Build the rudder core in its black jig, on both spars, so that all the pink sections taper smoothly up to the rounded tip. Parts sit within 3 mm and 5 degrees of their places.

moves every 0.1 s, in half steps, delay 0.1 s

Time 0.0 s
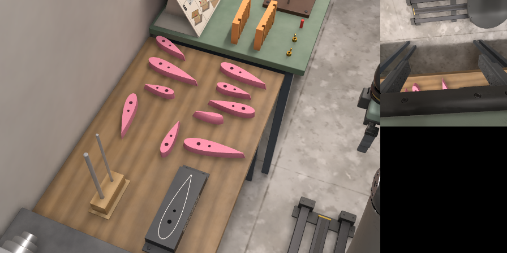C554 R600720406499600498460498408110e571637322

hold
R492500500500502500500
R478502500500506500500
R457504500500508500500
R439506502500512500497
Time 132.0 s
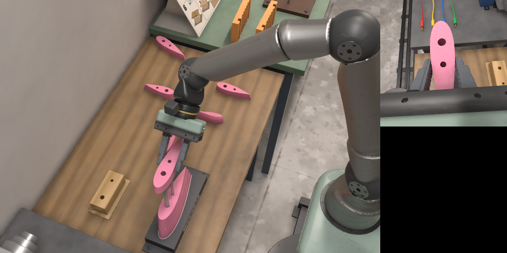C554 R481733386471570435409499541036e570643405

R502510500
R500510498
R500510498
R498510500e498502511
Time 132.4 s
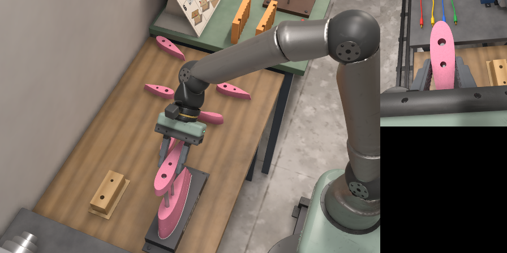C554 R481736385471570435409499541036e569644406

R500508500
R500508502
R500508500
hold
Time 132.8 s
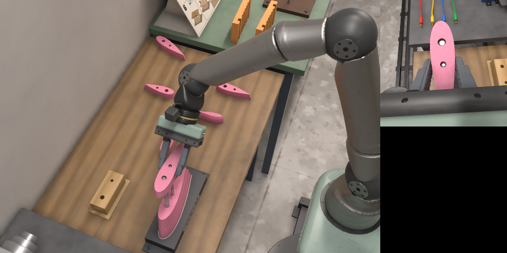C554 R481738385471570435409499541036e568644407

R500502500
hold
hold
hold
R498508500
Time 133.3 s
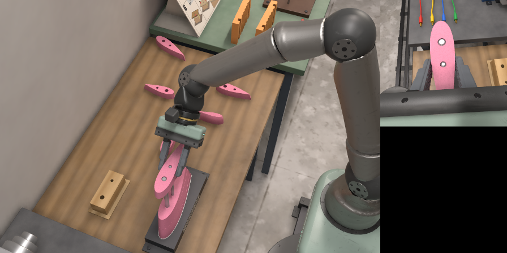C554 R481738385471570435409499541036e568644408

R498518500
R500526500
R500532500
R500540500
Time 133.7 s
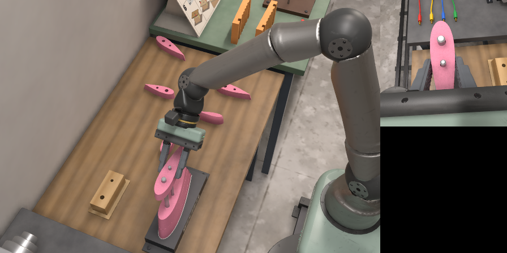C554 R481743385471570435409499541036e566646410

R500546500
R500548500
R500548498
R500546500
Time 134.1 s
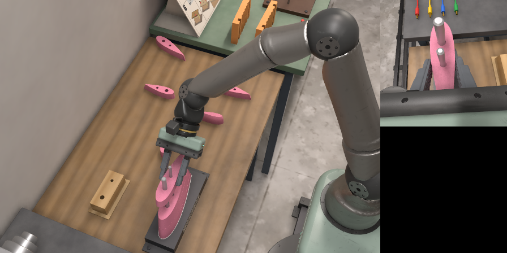C554 R481752385471570435409499541036e562649413

R500544502
R500540502
R500534500
R500522500
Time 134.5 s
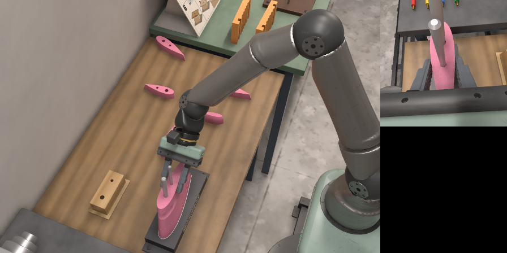C554 R481763386471570435409499541036e556654418

R500514500
R500508500
R500502500
hold
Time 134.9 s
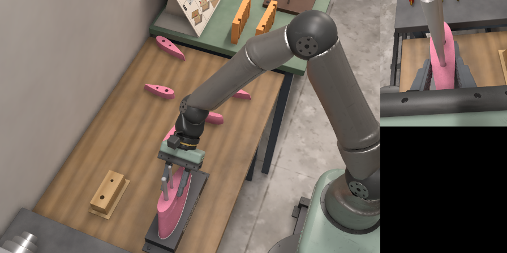C554 R481765386471570435409499541036e555655419

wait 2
R500502500
R500504500500502500500
R500506500
R500508500
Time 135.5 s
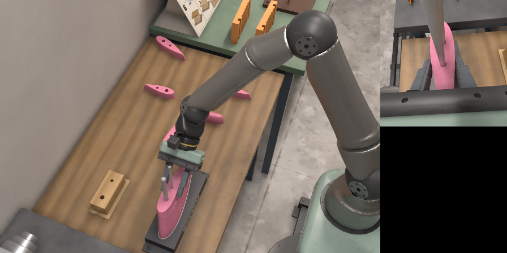C554 R481766386470570435409499541036e555656420

R500510500
R500510500
R500510500
R500508500
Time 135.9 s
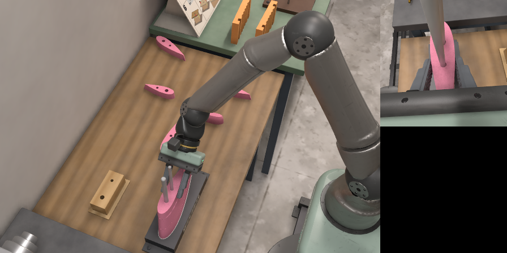C554 R480768386470570435409499542036e554657421

R500506500
R500500500
hold
hold
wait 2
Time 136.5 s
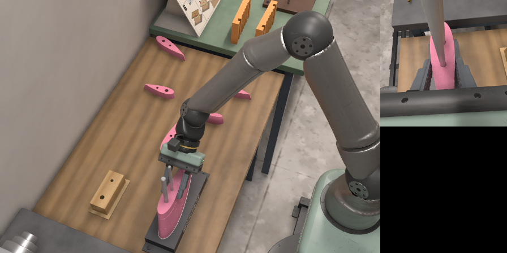C554 R480769386470570435409499542036e554657421

hold
R500500500500500500524
hold
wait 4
R504492509
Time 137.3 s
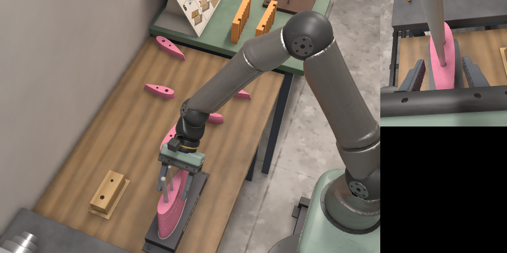C554 R480769386470570435409499542060e554657421

R508482521
R512472530
R515468536
R518470541502502500500
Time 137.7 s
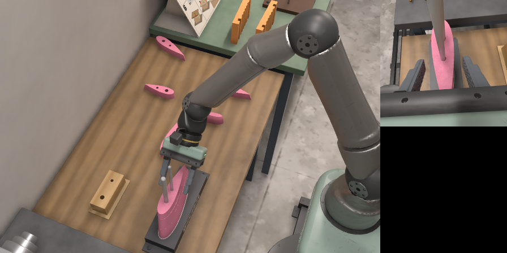C554 R483764391470570436409499542060e559654420

R519476543
R519486553500506500500
R517496566498510500500
R515498577500516500500
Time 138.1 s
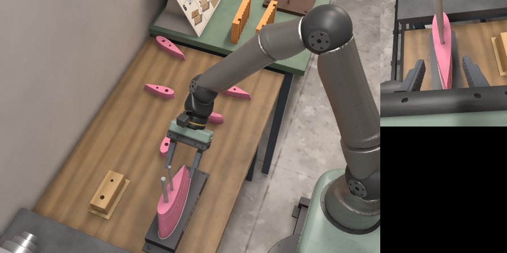C554 R487760402467571437411499545060e564652421

R512498583500524498500
R508498580500528500500
R503500577500530500503
R500498573500530500500
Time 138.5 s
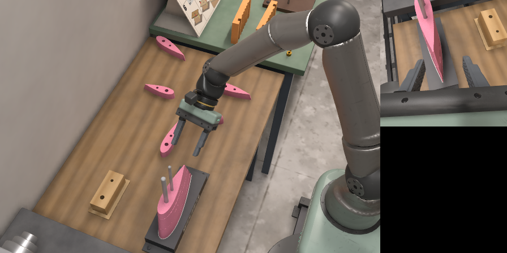C554 R489759418458571443419499558060e567652424

R497496570500530500496
R495498566500532500500
R494498562500532500500
R494500564500530500500
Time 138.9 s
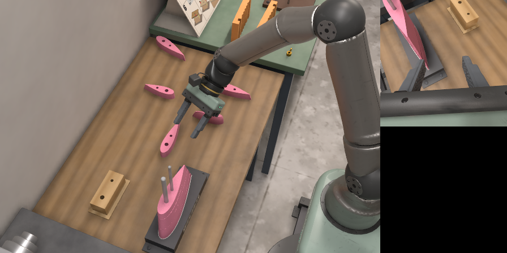C554 R488759435445570456437500578059e570652426

R492500565502530500500
R492500565502532500500
R493498567500532500503
R493498569500530500500
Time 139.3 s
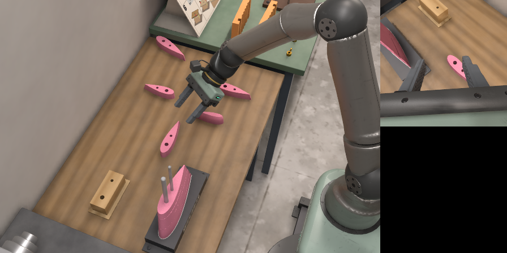C554 R486758448437571469455500589059e571652427

R491500569500530500495
R492502573500530500500
R494500581500530500500
R495502580502532502500
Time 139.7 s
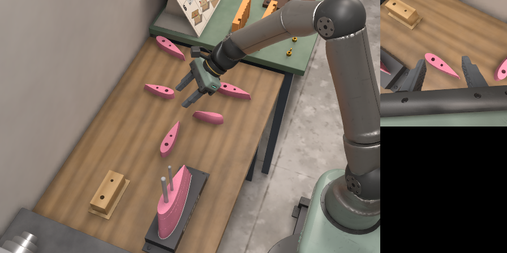C554 R484759467431571486480500598057e571654431

R495506578502532502500
R495508580500530500500
R494508581500530500503e494518524
R491512579500532500500
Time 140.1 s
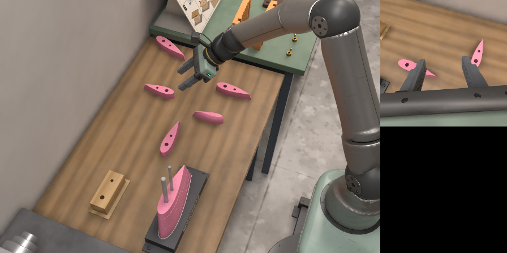C554 R482760485429571502503500600057e569658435

R489514578500532500496
R487516578502530500500
R489516580502530500496
R489520580500532500500
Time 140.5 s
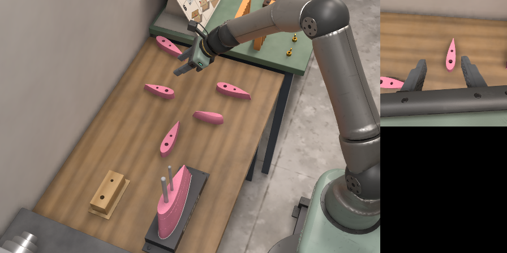C554 R480763503432571519527500596054e565664440

R488524582500532500500
R486528584502530500500
R484528583502530500500
R486528582502528500503
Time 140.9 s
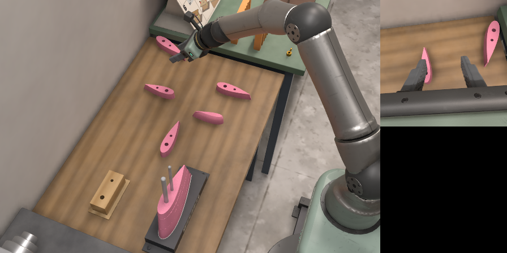C554 R477769523439571535549500587054e557674445

R487530578502526500500
R486530574500522502495
R485528568500518502500
R489524559502512500500
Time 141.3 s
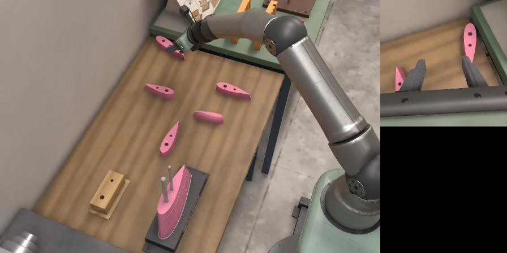C554 R474775540446571545564500577052e547687448

R489520549502508500500
R492518542500508500500
R493522536500506500500
R490524534502506500500
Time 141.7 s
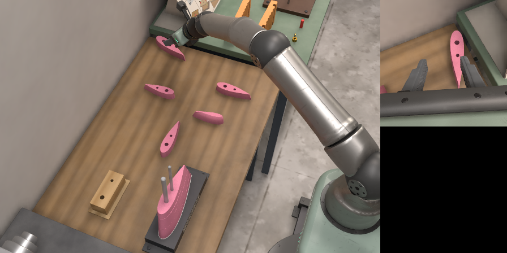C554 R472780551449571549569500572052e542700451

R490526534502506500503
R490528533
R494528532500504500495
R497522527
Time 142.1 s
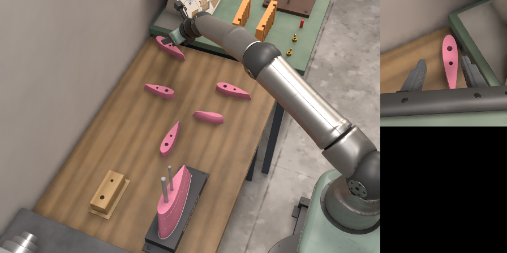C554 R471786559451571551572499570055e540714454

R495516517
R498508511
hold
hold
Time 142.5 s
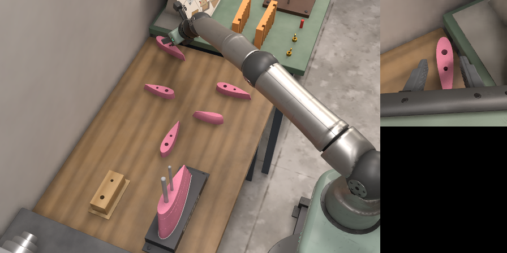C554 R470789562452571551572499569050e541720455

hold
hold
hold
R498506500500500500497
R496514503
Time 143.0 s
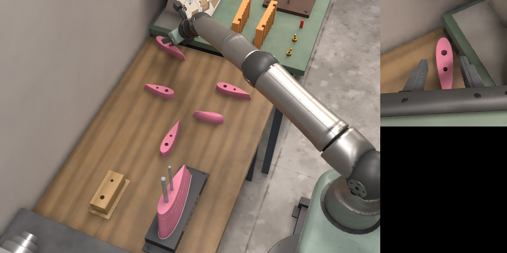C554 R470789562452571551572499569050e541719455

R497520505
R497522507
R497528505
R496530503
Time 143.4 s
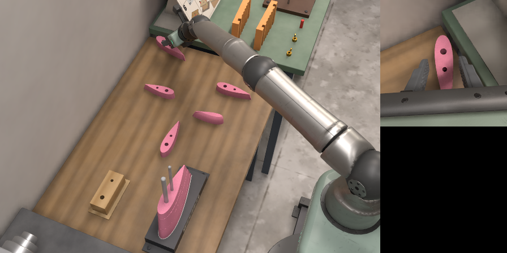C554 R469794563452571551572499569047e541725457

R498530500
R498530502
R498526502
R500522500
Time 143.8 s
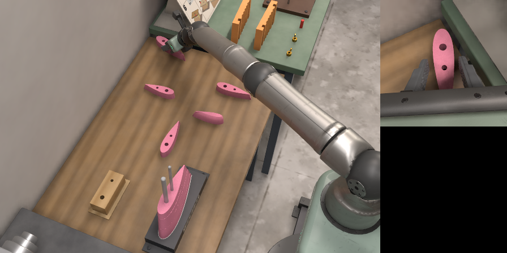C554 R469801563452571551572499569047e543734458

R500516500
R500512500
R500506500
hold
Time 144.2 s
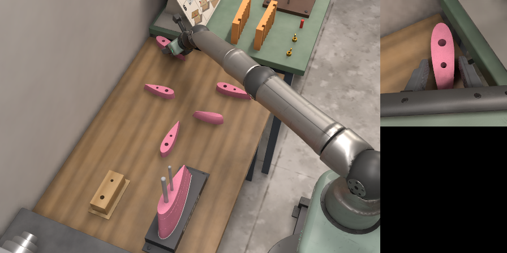C554 R469803563452571551572499569047e544737458

hold
hold
R500500500500500500460
R500500500500500500460
R500500500500500500466
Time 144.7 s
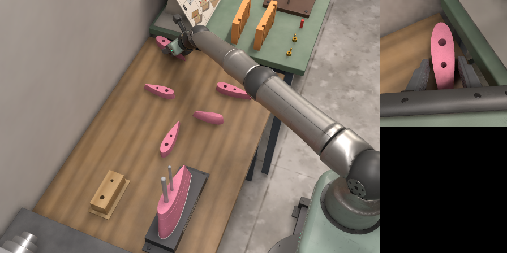C554 R469804563452571551572499569034e544737458

hold
hold
hold
R502486500
R502472500
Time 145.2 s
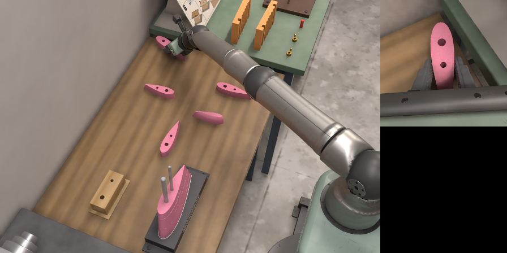C554 R469803563452571551572499569033e543735458

R502460498
R502460498
R501456494
R500456492
